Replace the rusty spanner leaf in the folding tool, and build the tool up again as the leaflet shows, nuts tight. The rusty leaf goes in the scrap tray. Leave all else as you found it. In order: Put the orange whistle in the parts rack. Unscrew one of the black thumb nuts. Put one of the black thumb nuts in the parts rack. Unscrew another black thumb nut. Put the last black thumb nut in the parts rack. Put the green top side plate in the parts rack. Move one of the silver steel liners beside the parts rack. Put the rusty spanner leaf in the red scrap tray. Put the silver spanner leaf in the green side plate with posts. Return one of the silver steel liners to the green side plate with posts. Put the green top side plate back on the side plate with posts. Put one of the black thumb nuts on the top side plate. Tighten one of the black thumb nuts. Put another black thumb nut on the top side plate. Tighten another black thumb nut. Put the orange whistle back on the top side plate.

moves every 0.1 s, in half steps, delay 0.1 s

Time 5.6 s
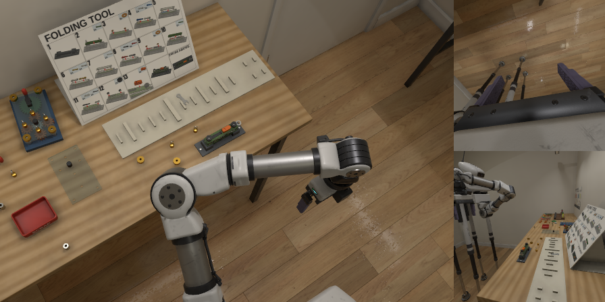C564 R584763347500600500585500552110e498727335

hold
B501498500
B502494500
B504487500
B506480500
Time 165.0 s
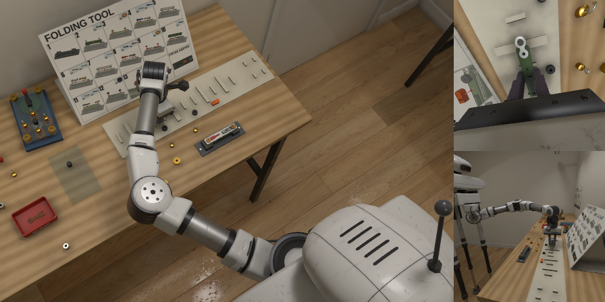C564 R479820430500600500555500417021e483754339

R499478498e499498498
R502468499
R506466500
R514470497
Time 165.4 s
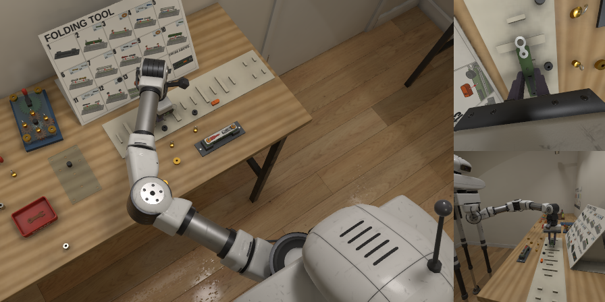C564 R480816429500600500555500417021e483753339

R526480494
R537490490
R551494486
R562494484
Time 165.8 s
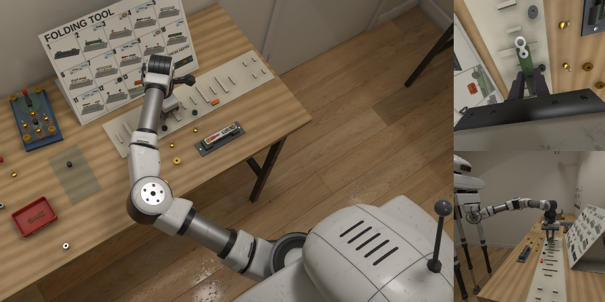C564 R485811428500600500555500417021e483750337

R569492484
R568490482
R569492479
R571492478
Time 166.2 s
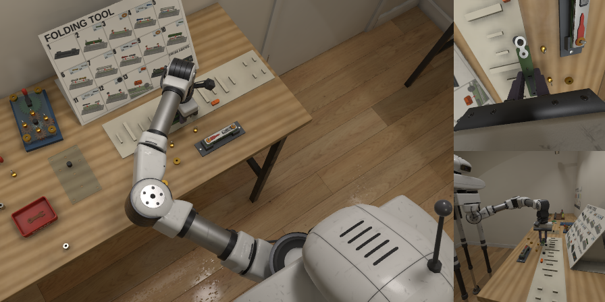C564 R499810425500600500555500417021e483747335

R572490480
R570490481
R568494482
R564496481
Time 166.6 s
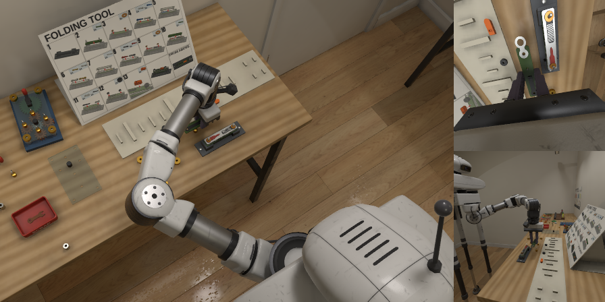C564 R514808420500600500555500417021e484743335

R554498483
R542500486
R529506491
R520510496500498500500
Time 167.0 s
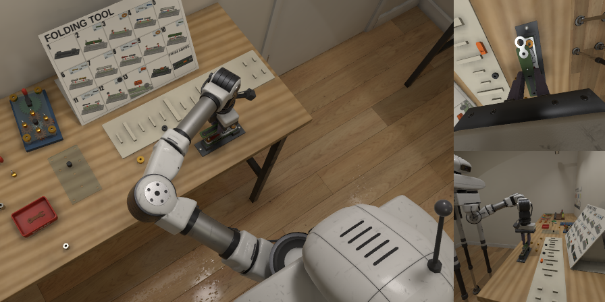C564 R526807417500600500555500417021e485741336

R510514498
R504514500
R500508500
hold
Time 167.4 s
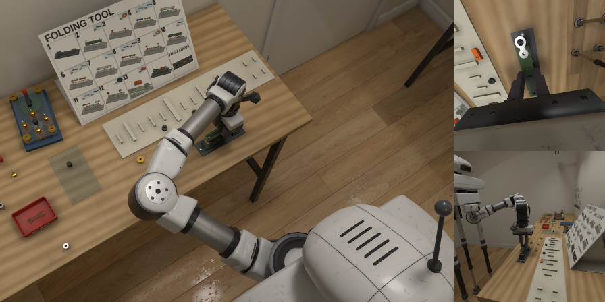C564 R529810416500600500556500417021e485742337

hold
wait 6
R500502500
hold
R499502498
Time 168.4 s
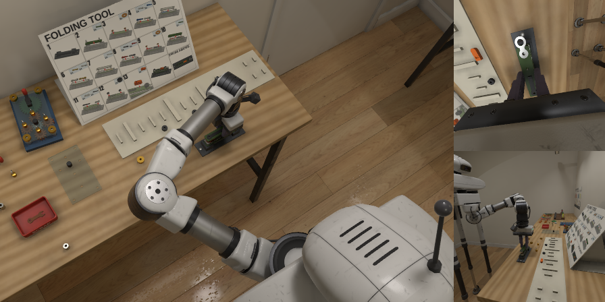C564 R529810416500600500556500417021e485742337

R497504499
R499504498
R502502499
R501500502
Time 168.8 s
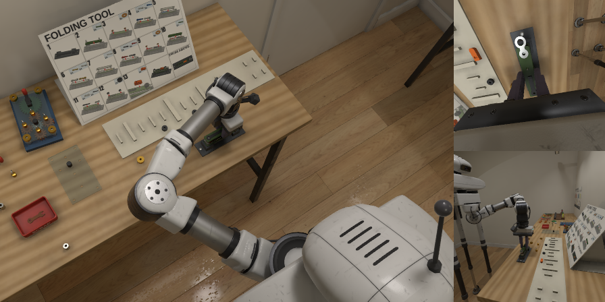C564 R529811416500600500556500417021e485742337

R501500504
R501502502
hold
hold
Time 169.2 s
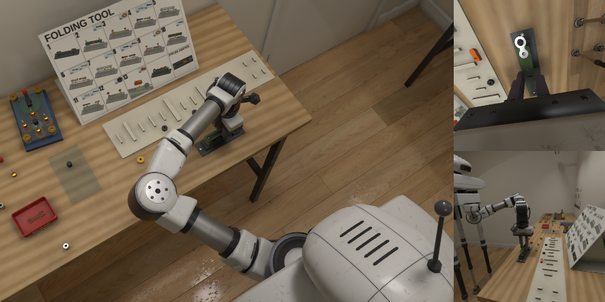C564 R529811416500600500556500417021e485742337

hold
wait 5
R500504500
R500506500
R502506499
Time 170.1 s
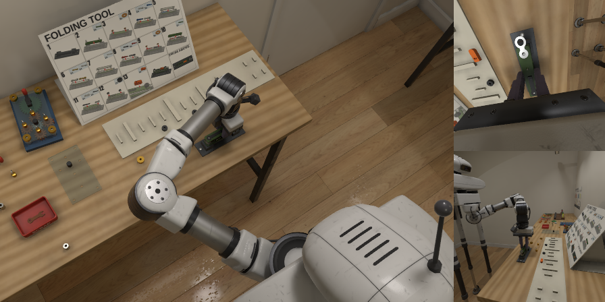C564 R529812416500600500556500417021e485742337

R501504497
R500504500
R497502503
R498504501
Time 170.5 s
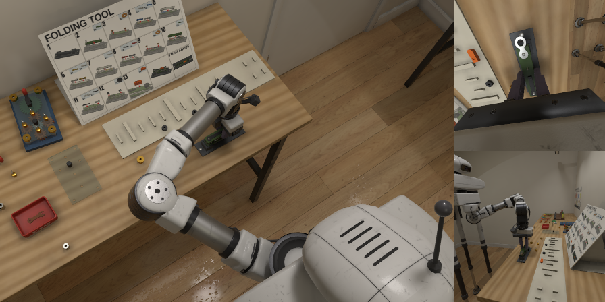C564 R529813416500600500556500417021e485743337

R499502498
R497500499
R496500501
R501500502
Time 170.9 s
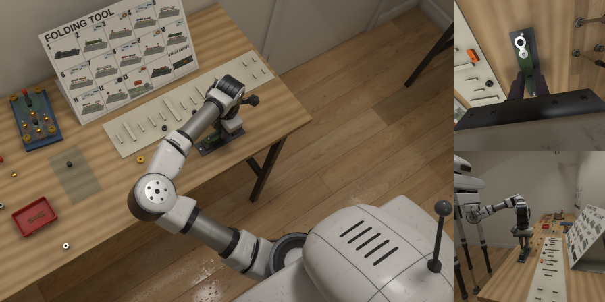C564 R529813416500600500556500417021e485743337

R502500499
R501500502
R500500504
R500502500
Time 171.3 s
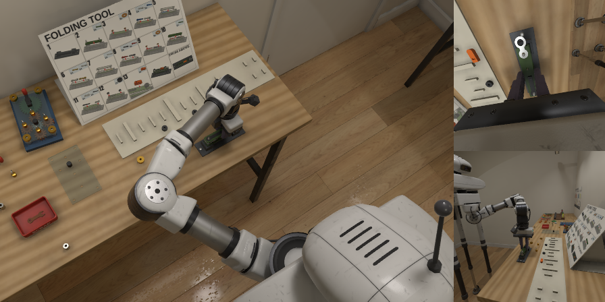C564 R529813416500600500556500417021e485743337

R500502496
R499502498
R499502503
R499504503
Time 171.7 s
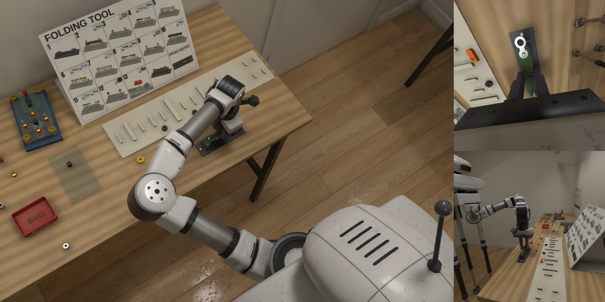C564 R529814416500600500556500417021e485743337

R499506503e496512500
R501506502e496512501
R500506500e501502502
R499506503
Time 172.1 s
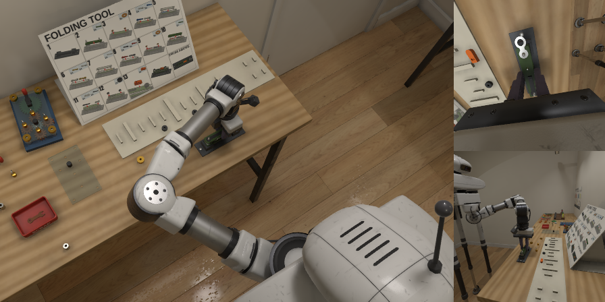C564 R529814416500600500556500417021e484745337

R497506503
R498506501
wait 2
R500504504
hold
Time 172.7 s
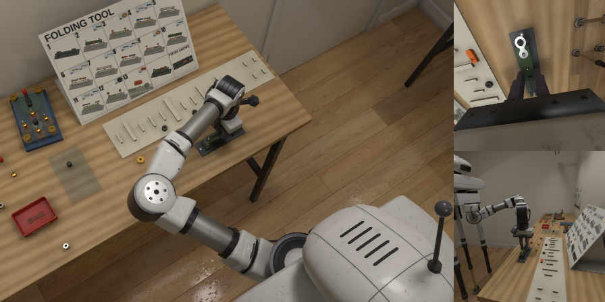C564 R529814416500600500556500417021e484744337

R501504502
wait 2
R498504501500498500514
R498504501500498500510
hold
